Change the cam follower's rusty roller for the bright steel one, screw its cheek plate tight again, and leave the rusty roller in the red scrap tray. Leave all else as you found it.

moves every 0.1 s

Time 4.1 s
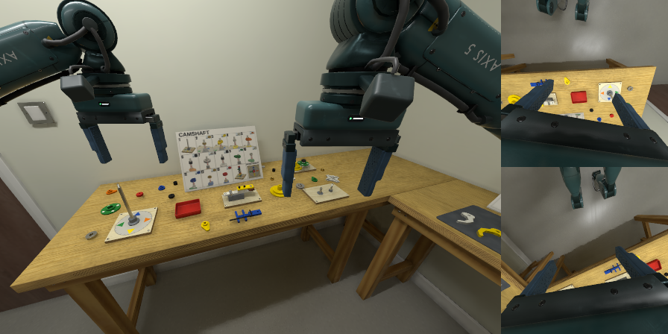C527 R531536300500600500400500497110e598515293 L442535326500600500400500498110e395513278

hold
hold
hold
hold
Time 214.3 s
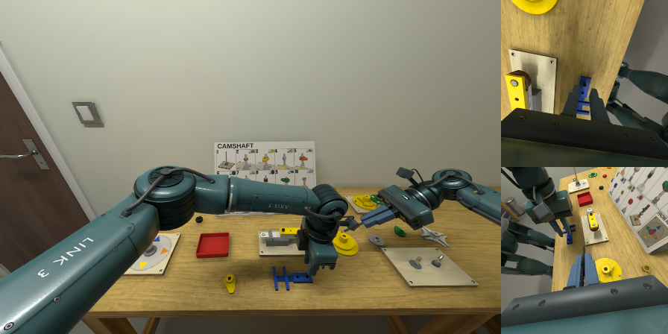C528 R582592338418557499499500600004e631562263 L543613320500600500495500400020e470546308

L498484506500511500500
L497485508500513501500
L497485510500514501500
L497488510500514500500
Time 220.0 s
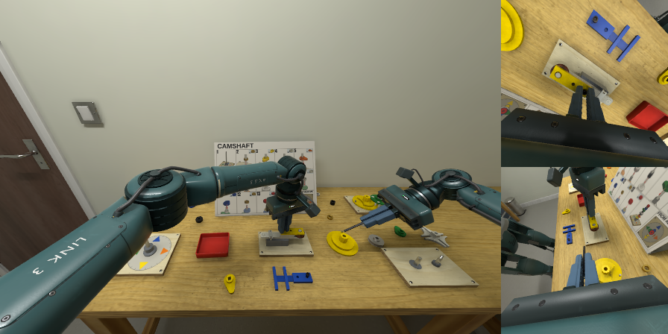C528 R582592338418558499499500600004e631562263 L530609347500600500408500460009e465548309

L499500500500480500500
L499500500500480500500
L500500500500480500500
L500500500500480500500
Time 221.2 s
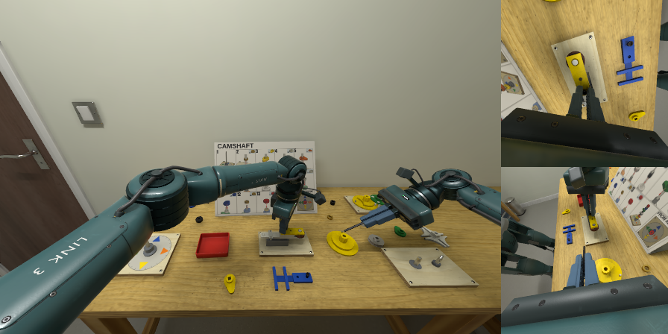C528 R582592338418558499499500600004e631562263 L530609347500600499453499412009e466547309

L500499500500457500500
L500499500500448500500
L500499500500447500500
L500499500500447500500
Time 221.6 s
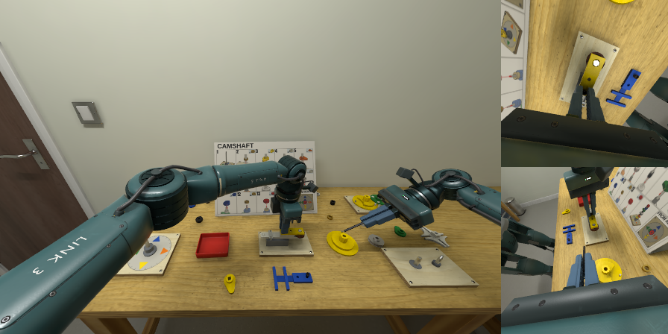C528 R582592338418558499499500600004e631562263 L530609347500600499522499403009e465547309

L500499500500446500500
L500499500500447500500
L499499500500447500500
L499499500500447500500
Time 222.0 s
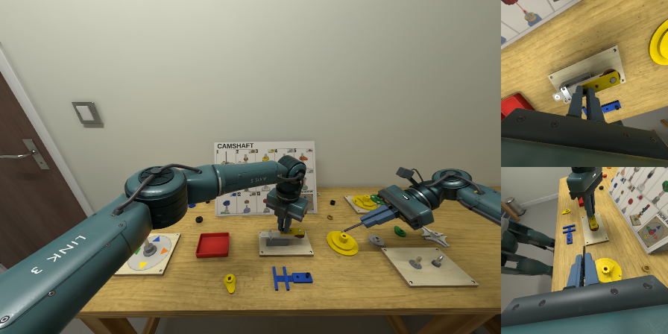C528 R582592338418558499499500600004e631562263 L530609347501600500586499449009e465546309

L499499500500446500500
L500499500500446500500
L500499500500447501500
L500499500499447500500
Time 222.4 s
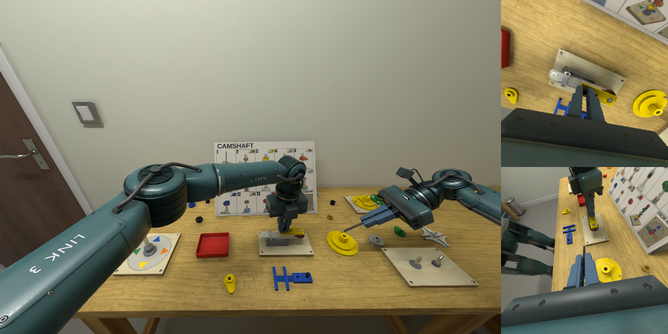C528 R582592338418558499499500600004e631562263 L530609347501600500596499528009e465545309

L500500500500446500500
L500500500500447500500
L500500500500447500500
L500500500499447500500
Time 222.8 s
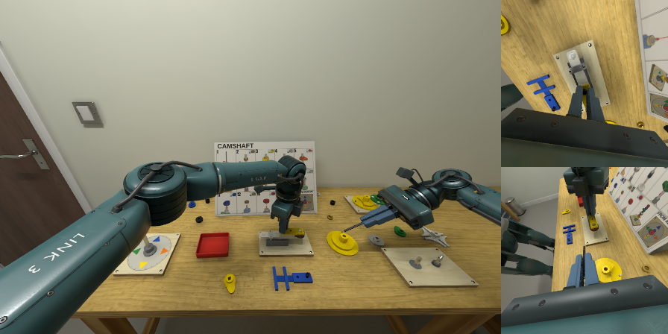C528 R582592338418558499499500600004e631562263 L530609347501600501545499589009e465544309

L500500500499451500500
L500500500500469500500
hold
hold
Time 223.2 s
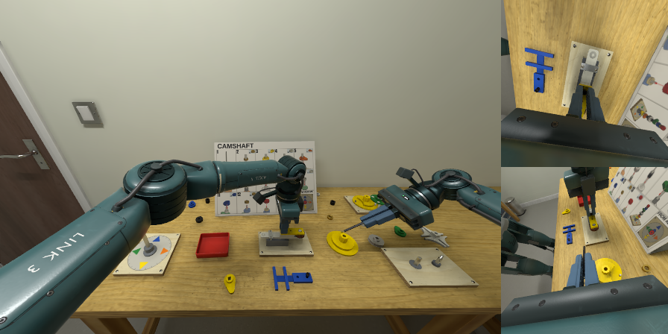C528 R582592338418558499499500600004e631562263 L530609347501600500499500600009e466544309

L500500500500500500500
hold
hold
L501499500
L501498499
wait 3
L500500500500500500507
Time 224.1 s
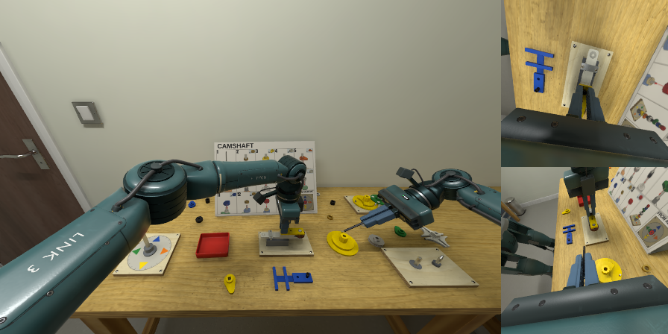C528 R582592338418558499499500600004e631562263 L530609346500600500499500600009e466543309

hold
hold
hold
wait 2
L500500500500513500500
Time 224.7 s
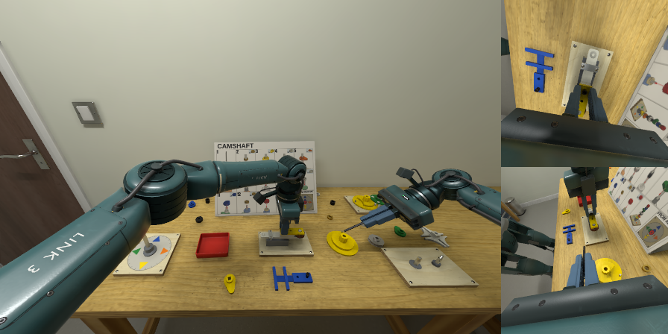C528 R582592338418558499499500600004e631562263 L530609346500600500499500600016e466544309

L500500500500537500500
L500500500500554500500
L499500500500559500500
L500500500500559500500
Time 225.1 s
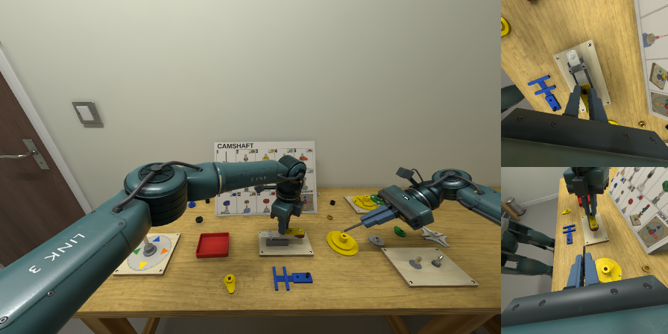C528 R582592338418558499499500600004e631562263 L530609347501600500564500576016e465545309

L500500500500558500500
L500500500501559500500
L500500500501559500500
L501500500500559500500
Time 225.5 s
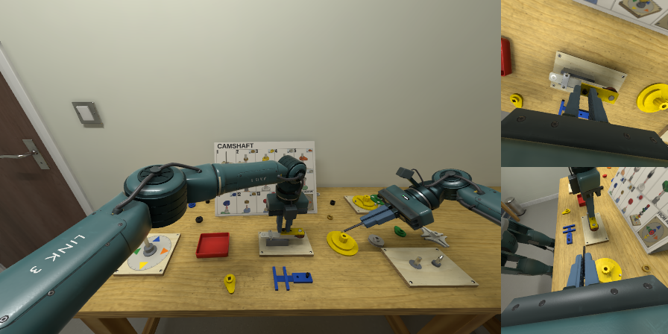C528 R582592338418558499499500600004e631562263 L529609347501600500600499497016e465546309

L500500500500558500500
L500500500500559500500
L500500500500558500500
L501501500500559500500
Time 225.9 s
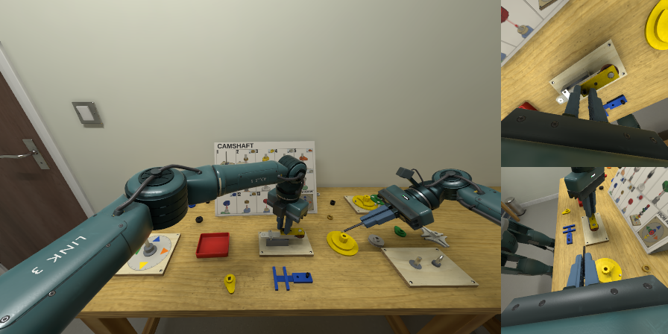C528 R582592338418558499499500600004e631562263 L530609347500600500560500420016e465547309

L500501500500559500500
L500500500500546500500
L500499501500521500500
hold
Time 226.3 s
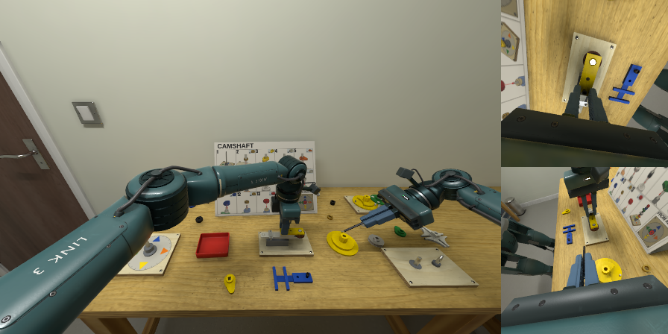C528 R582592338418558499499500600004e631562263 L530609347500600500501500400016e466547309

L500500500
hold
L499500500
hold
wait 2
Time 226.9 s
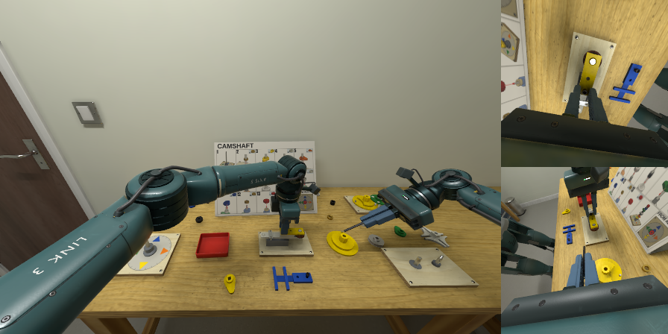C528 R582592338418558499499500600004e631562263 L530609347500600500501500400016e465547309

L500500500500500500496
hold
L500500500500500500497
hold
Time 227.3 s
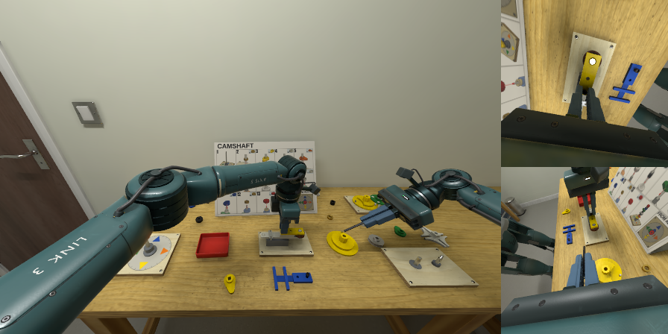C528 R582592338418558499499500600004e631562263 L530609347500600499501499400010e465547309

L500500500500500500497
hold
hold
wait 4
L500500500500488500500
